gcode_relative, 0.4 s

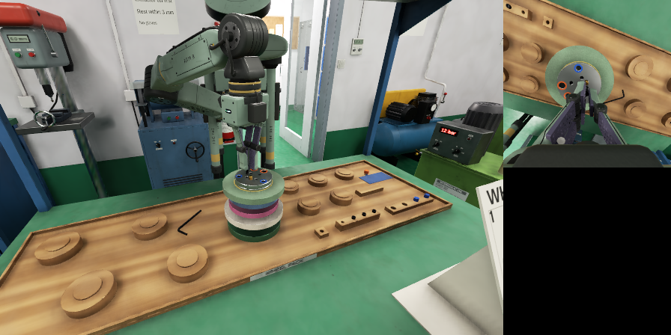R 708 -5 195, 0 0 -100, 59 -81 0, 4. Base. Camera 1175 -23 418, -89 6 -45, 7 100 -1

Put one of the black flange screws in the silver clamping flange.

G91 G1 X-0.3 Y-2.3 Z-5.4 A0.0 B0.0 C0.0 S1.7
